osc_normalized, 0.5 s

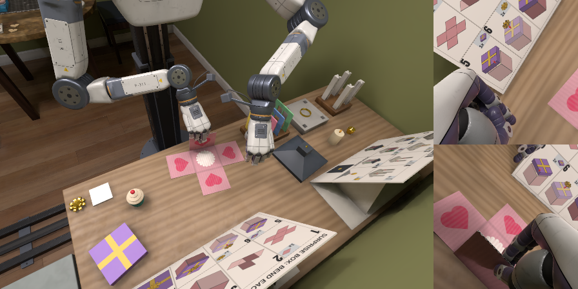R 375 -13 80, 0 0 -100, 100 5 0, 0, tips 16 40 124, 17 52 125, 5 50 125, -10 41 57, -22 41 52. L 548 62 124, 0 0 -100, -87 50 0, 0, tips 21 -44 81, 17 -48 125, 6 -44 74, -10 -40 66, -22 -39 60. Camera 796 -249 687, -48 36 -80, 50 86 8

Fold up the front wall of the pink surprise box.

[0.000, 0.000, 0.000, 0.000, 0.000, 0.000, 1.00, -0.009, 0.000, 0.000, 0.000, 0.000, 0.000, 0.000, 0.000, 0.000, 0.000, 0.000, 0.000, -0.004, 0.011, -0.009, 0.305, -0.230, 0.064, 0.005, -0.011, 0.564, 1.00, 0.000, 0.000, 0.000, 0.000, 0.000, 0.000, 0.000, 0.000, 0.000, 0.000, 0.000, 0.000, 0.000, 0.000, 0.000]
